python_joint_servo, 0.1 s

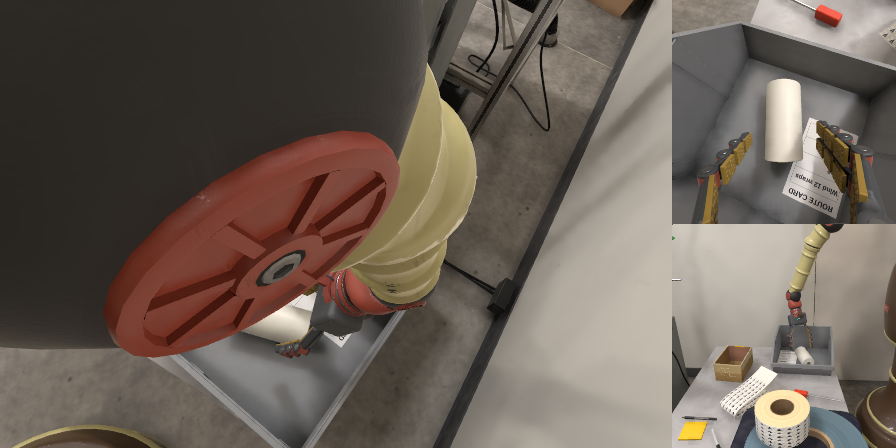R joints 21 78 17 63 26 43 26, 574 -122 521, -17 38 -91, 93 36 -3, 94. Torso joints 230. Camera 407 -223 1200, 45 18 -87, 55 -83 11
arm.servo_j([0.367, 1.368, 0.292, 1.100, 0.447, 0.744, 0.453])
arm.gripper.move(0.094)
torso.move(0.230)

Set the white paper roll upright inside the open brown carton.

arm.servo_j([0.380, 1.430, 0.296, 1.048, 0.493, 0.719, 0.422])
